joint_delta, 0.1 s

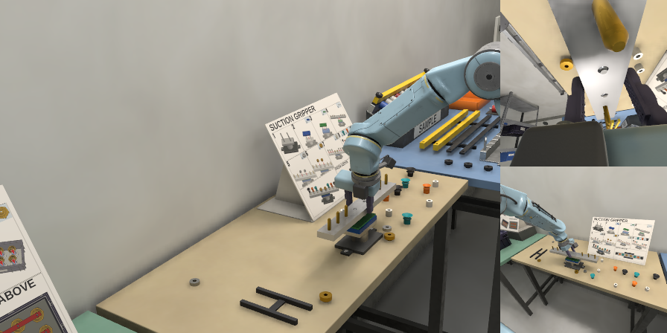R joints -8 34 -5 97 -32 55 -89, 597 -9 104, 6 -27 -96, 100 1 6, 44. Torso joints 498. Base. Camera 28 1241 715, 56 -76 -34, -81 -58 -5

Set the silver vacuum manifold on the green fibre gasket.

R499499499505500494504491
